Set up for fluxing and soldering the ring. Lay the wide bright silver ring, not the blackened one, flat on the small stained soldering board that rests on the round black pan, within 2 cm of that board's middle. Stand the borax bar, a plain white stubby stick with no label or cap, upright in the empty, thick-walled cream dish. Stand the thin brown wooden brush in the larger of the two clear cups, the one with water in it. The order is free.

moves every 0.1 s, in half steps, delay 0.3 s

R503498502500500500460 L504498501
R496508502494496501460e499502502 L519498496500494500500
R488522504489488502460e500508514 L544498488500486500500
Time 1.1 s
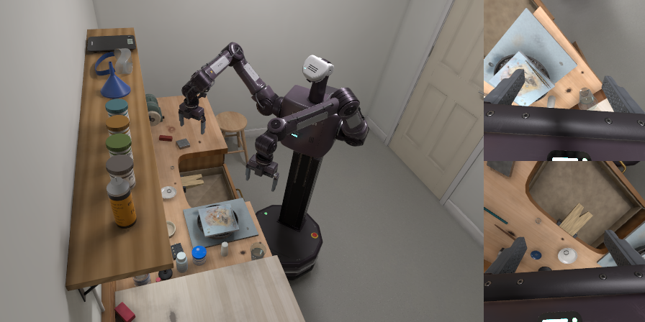C541 R456750589500600500588500453110e501677649 L537756506500600500588500453110e613669540

R478534507484480502500e500512522 L569498483500480500500
R471544507479476503460e499518528 L585498477499474502500
R466552509476474504460e491532532 L592498472500470500500
R463556512476472504500 L595498472500468500500
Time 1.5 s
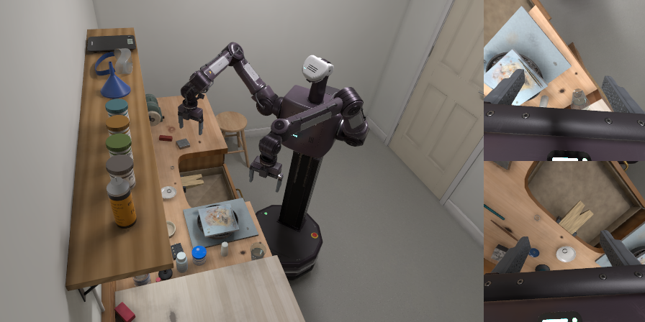C541 R454753589500600495591498458091e502678651 L543756504500600500591500459110e616668539

R461556513476472504500 L595500472500468500500
R460558510476474504500 L595500472500470500500
R463560509476474504500 L595498472501470498500e568502477
R463560509476472504500 L595498472501470498500e573516462
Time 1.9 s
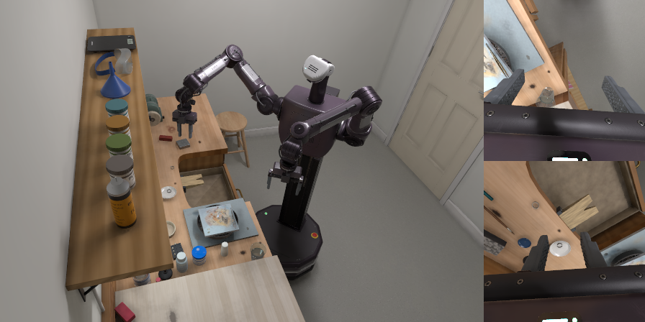C541 R446765591501597477597494479044e501684659 L563755497499600500598501481110e632664535

R464562507478472505500 L595500472500470500500e575524458
R465564506478474505500 L592500472500470500500e575530463
R468568505476474504500 L583500476499474497500e565534466
R470572502477474502500 L567500482499478497500e550534471
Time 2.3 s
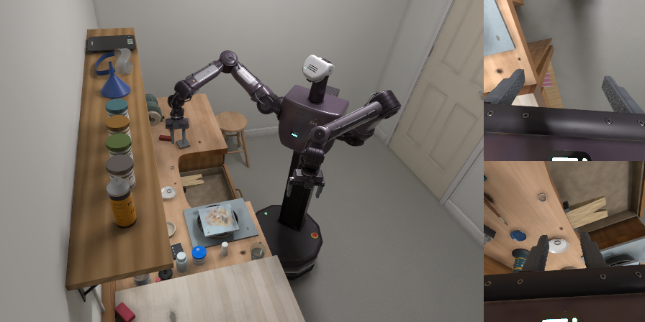C541 R436779593506592461600494501044e496694663 L583755491499600500600501504110e649664530

R475572498480478501500 L544498488501486498500e530524479
R483564493483482503500 L519498496500494500500
R492542495491490503500
R498516499496496502500
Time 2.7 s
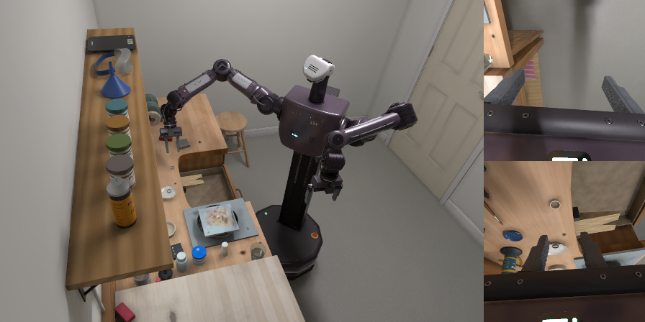C541 R429795593514584448598497522044e489705661 L599756486500600500597500522110e665671523

hold
hold
hold
hold
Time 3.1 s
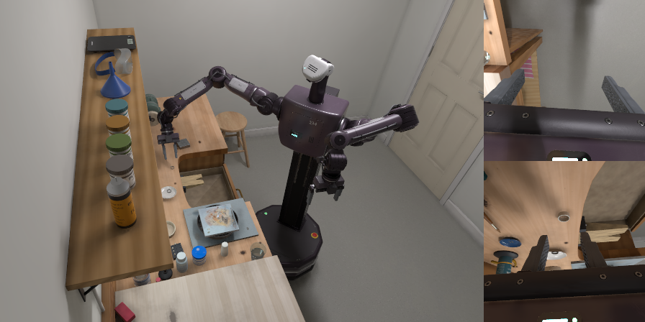C541 R426803592517581444596500529044e485713658 L600755486500600500597500524110e667672522

R506498502
R508496503 L504498501
hold
L504498501500500500500
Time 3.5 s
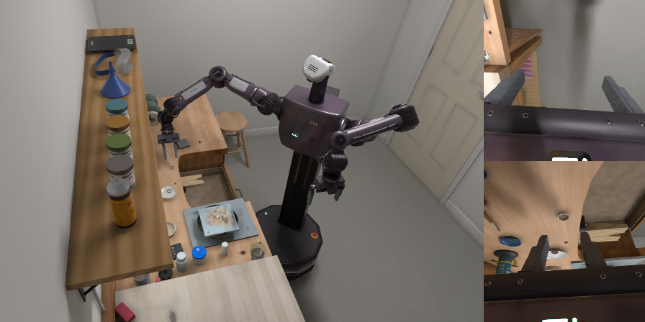C541 R427802592517581444596500529044e485713658 L600756486500600500597500524110e667672522

R506498502
hold
R504502501 L503500502
R504520493
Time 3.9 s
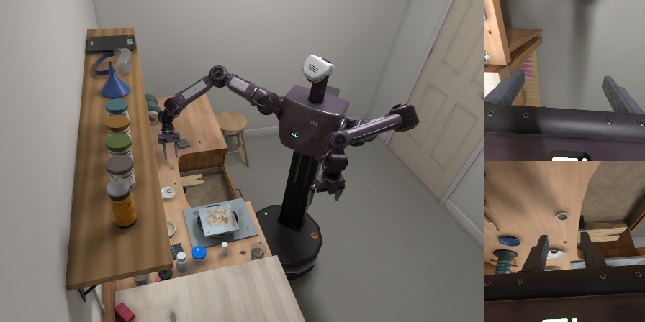C541 R427802592517581444596500529044e485713658 L600755486500600500597500524110e667672522

R507542486
R509548482
R508540484
R508526488500500500500
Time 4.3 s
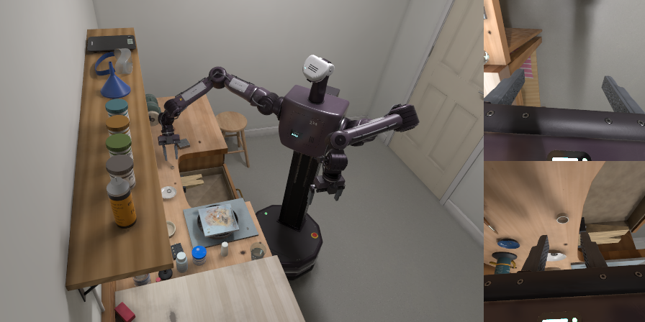C541 R427806591517581444596500529044e485714658 L600755486500600500597500524110e667672522

R509516494
R507506497
R506500502
hold
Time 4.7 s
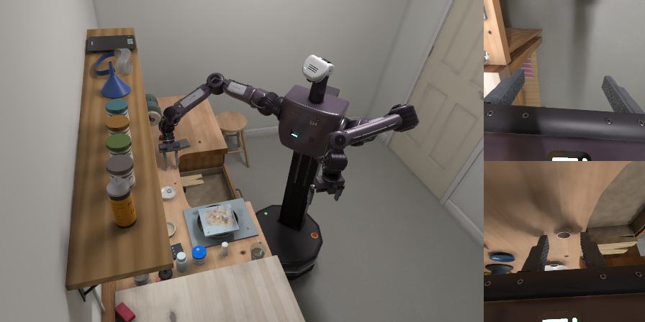C541 R428814588517581444596500529044e483722656 L600755486500600500597500524110e667672522

R506496502500500500460
R506496502500500500460
R505498503500502500460
hold
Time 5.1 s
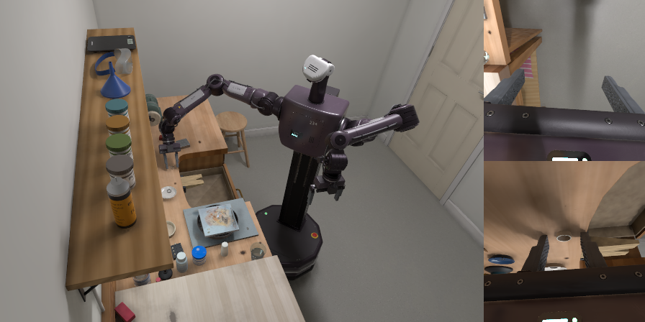C541 R428815587517581444596500529044e482724656 L600755486500600500597500524110e667672522

R508496503500500500464
hold
R506494502
R504480501
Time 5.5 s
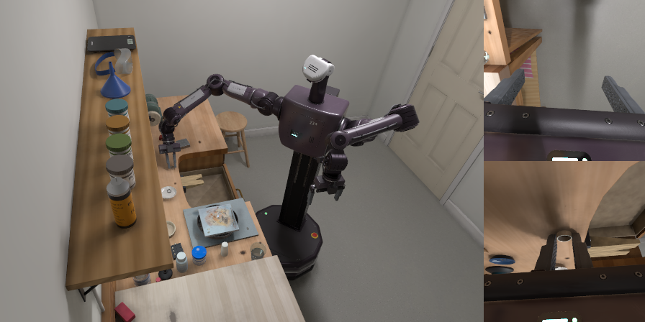C541 R428815587517581444596499528020e483724656 L600755486500600500597500524110e667672522

R506464502
R505452503
R507450504
R508468503
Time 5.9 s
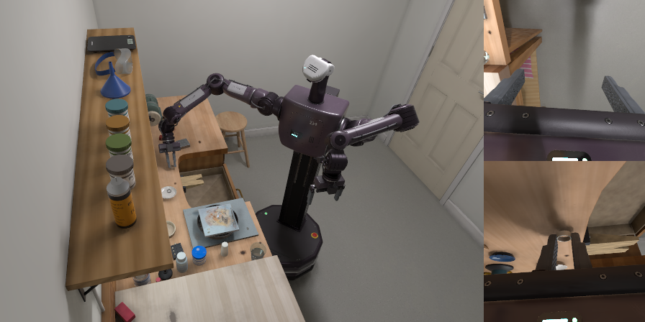C541 R428812587517581444596499528019e483723656 L600755486500600500597500524110e667672522

hold
hold
hold
R519486479499502502500
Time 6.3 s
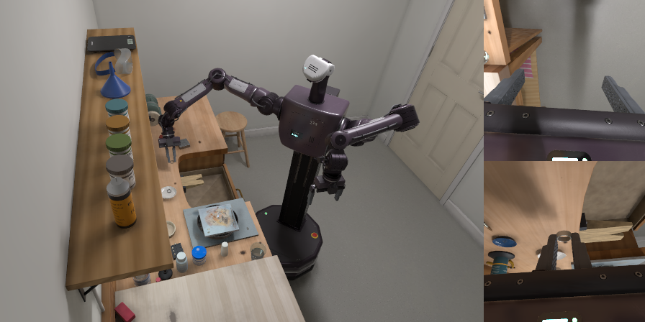C541 R429805587517581444596499528019e484716657 L601755486500600500597500524110e667672522

R537474455499504502500
R552470436500506500500
R559472424500506500500
R561476418500506500500
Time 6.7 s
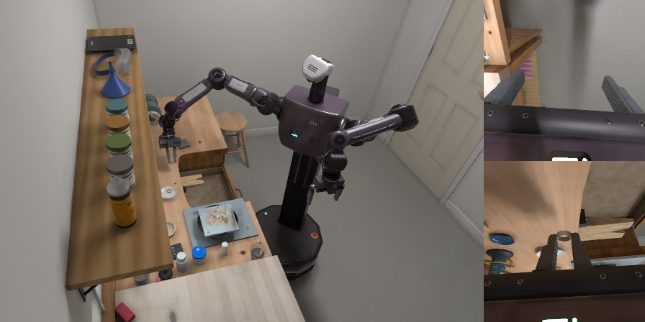C541 R430803584516581443596500527019e485716658 L600755486500600500597500524110e667672522

R561478418500506500500
R561478418500506500500
R561480418500506500500
R562482416499506502500
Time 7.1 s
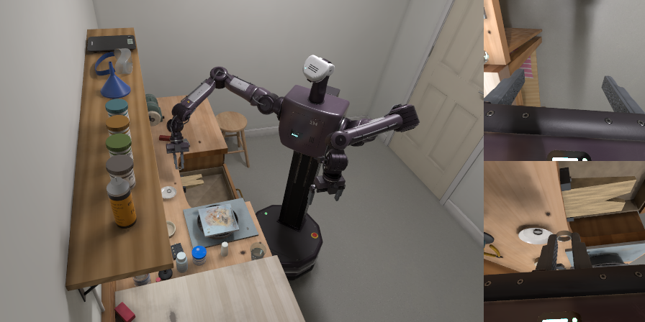C541 R443798567514581443597500523019e485715659 L600755486500600500597500524110e667672522

R561482418499506502500
R561482418500506500500
R562484416500506500500
R562486416500506500500
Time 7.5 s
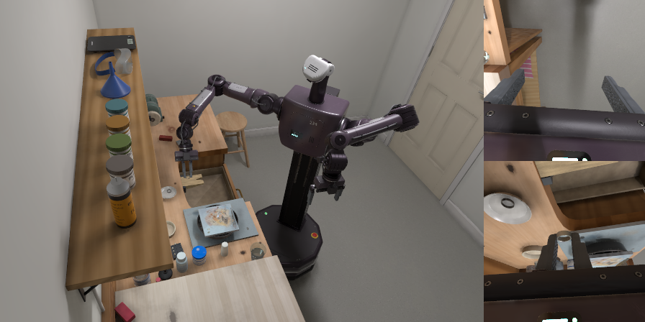C541 R455794548510581442598500518019e483724656 L600755486500600500597500524110e667672522

R562486416500506500500
R565486416500506500500
R565488416499506502500
R562490416499506502500e500518412
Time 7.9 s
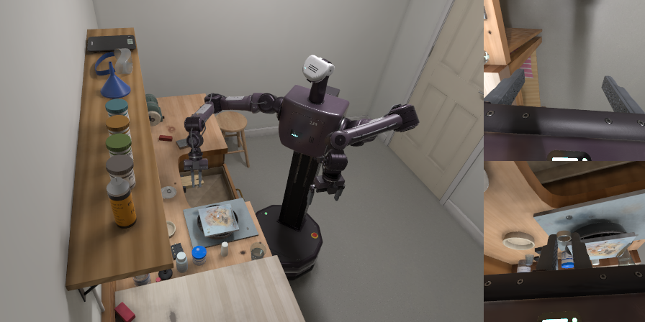C541 R468791529508581442599500513019e480745643 L600755486500600500597500524110e667672522

R560492415500506500500e499498413
R559492417500506500500e506500411
R558498423499508502500
R550502435499506502500
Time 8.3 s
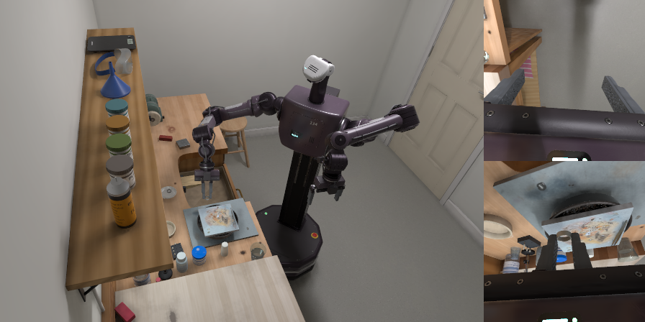C541 R481789510505581441600500509019e480753624 L600755486500600500597500524110e667672522

R540504447500504500500
R523502472
R509498494498502499500
hold
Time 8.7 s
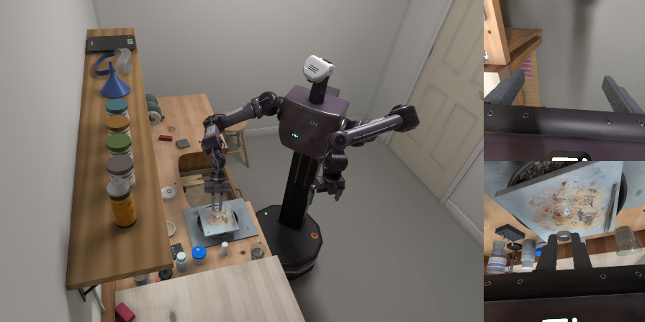C541 R493789494502581441600501504019e482754606 L600755485500600500597500524110e667672522

hold
R501500503
hold
hold
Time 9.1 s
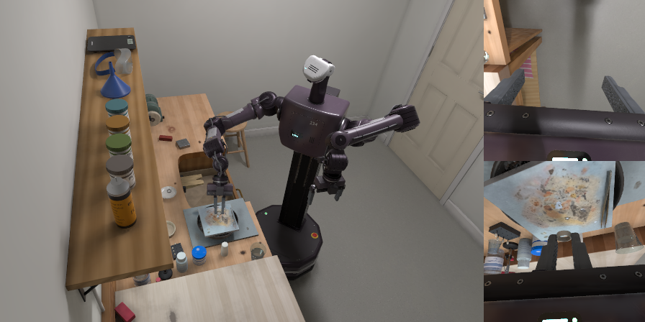C541 R495789492502581441600500503019e483755602 L600755486500600500597500524110e667672522

R499500502
hold
hold
hold
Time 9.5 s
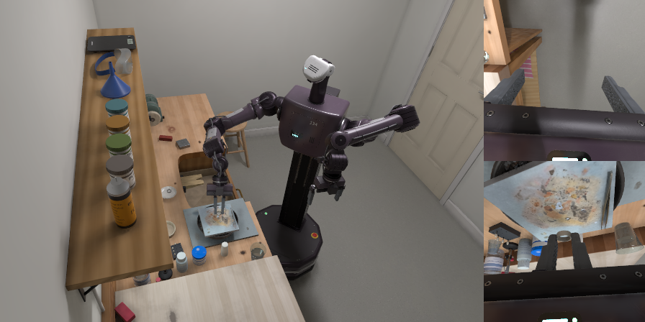C541 R494790491502581441600500503019e483755603 L600755485500600500597500524110e667672522

R501516503
R501532503
R501532503
R501526503
R501518503
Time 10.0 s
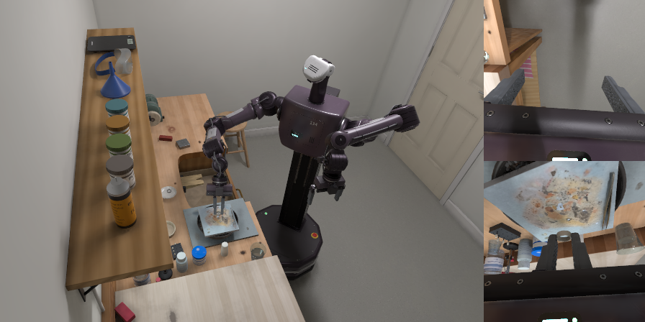C541 R494791492502581441600500503019e483755603 L601755486500600500597500524110e667672522

R502510501500500500525
R502504501
hold
hold
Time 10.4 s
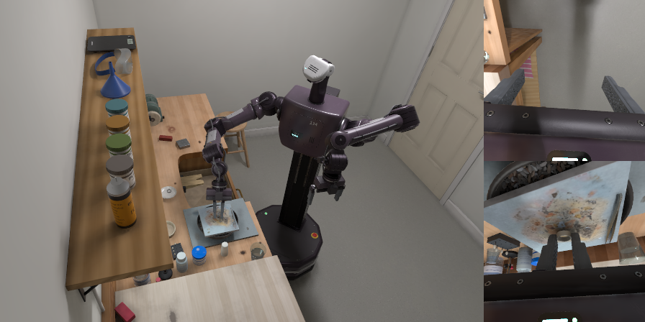C541 R494798492502581441600500503019e484758605 L600755486500600500597500524110e667672522

hold
hold
hold
hold
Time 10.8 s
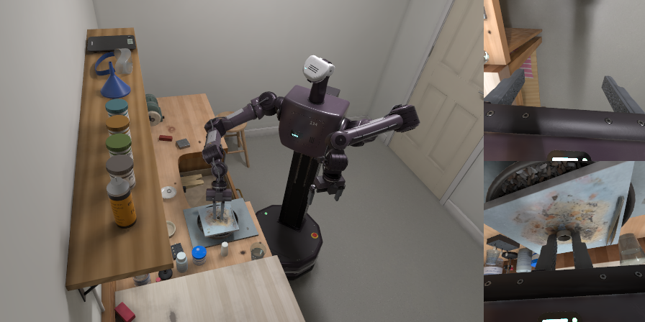C541 R494798491502581441600500503028e484758605 L600755486500600500597500524110e667672522

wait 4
R503498502
R503496502
hold
hold
hold
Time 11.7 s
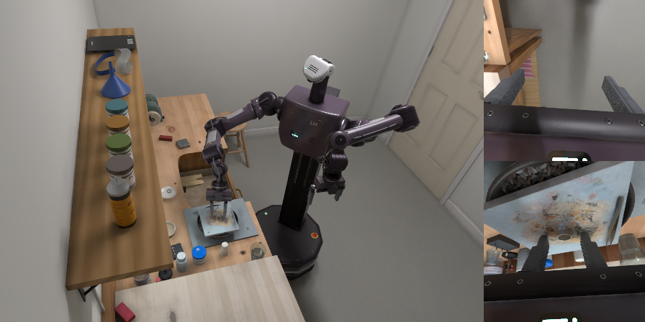C541 R494798492502581441600500503044e484758605 L600755486500600500597500524110e667672522

R502470516499500502512
R503444521
R509440494504500501500e498468463
R520452455507500500500e507452423
